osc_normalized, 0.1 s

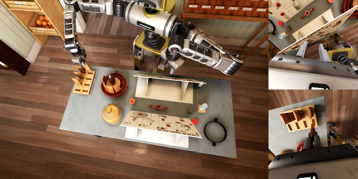R 417 -331 1014, 1 0 -100, -93 -38 -1, 8. L 280 235 1182, 0 1 -100, -38 -93 -1, 40. Base. Camera 716 323 1922, -30 -24 -92, -50 86 -7

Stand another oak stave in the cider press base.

[-0.041, 0.105, 0.014, 0.001, 0.005, 0.098, 1.00, 0.000, 0.000, 0.000, 0.000, 0.000, 0.000, 0.28, 0.000, 0.000, 0.000]
